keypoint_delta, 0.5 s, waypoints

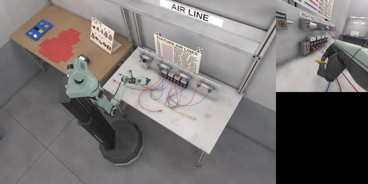R -179 1858 1212, 42 83 38, 89 -29 -35, 1, tips 22 41 128, 24 67 131, 8 54 76, -13 52 67. Base. Camera 1925, -13 86 50, 99 15 0

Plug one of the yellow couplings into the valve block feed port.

R547513531548491453534490449t501512494i502489494m500500500r500500500 B500500500
